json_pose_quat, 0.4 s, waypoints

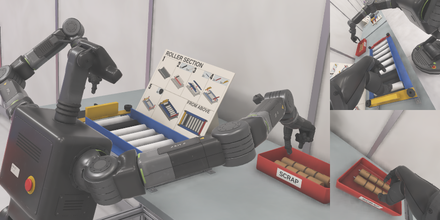R 761 -274 944, 14 0 -99, 99 -1 14, 23, tips 15 20 124, 16 73 125, 6 44 71, -10 40 62, -22 40 55. L 375 370 1018, 0 0 -100, -16 99 0, 26, tips 15 -18 125, 15 -75 126, 6 -43 74, -10 -40 66, -21 -39 60. Base. Camera -552 -1223 1598, 59 73 -33, 79 -61 6
{"right": {"position": [0.761, -0.274, 0.944], "rotation": [0.051, 0.709, 0.702, 0.048], "gripper": 0.023, "thumb": [0.015, 0.020, 0.124], "index": [0.016, 0.073, 0.125], "middle": [0.006, 0.044, 0.071], "ring": [-0.010, 0.040, 0.062], "little": [-0.022, 0.040, 0.055]}, "left": {"position": [0.375, 0.370, 1.018], "rotation": [0.001, -0.081, 0.997, 0.002], "gripper": 0.026, "thumb": [0.015, -0.018, 0.125], "index": [0.015, -0.075, 0.126], "middle": [0.006, -0.043, 0.074], "ring": [-0.010, -0.040, 0.066], "little": [-0.021, -0.039, 0.060]}, "base": [0.000, 0.000, 0.000]}

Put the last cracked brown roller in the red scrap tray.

{"right": {"position": [0.661, -0.273, 0.964], "rotation": [0.049, 0.709, 0.702, 0.047], "thumb": [0.015, 0.021, 0.124], "index": [0.015, 0.074, 0.125], "middle": [0.006, 0.044, 0.073], "ring": [-0.010, 0.040, 0.065], "little": [-0.021, 0.040, 0.059]}, "left": {"position": [0.374, 0.369, 1.018], "rotation": [0.005, -0.077, 0.997, 0.002], "middle": [0.006, -0.044, 0.074], "ring": [-0.010, -0.041, 0.066], "little": [-0.021, -0.039, 0.059]}}
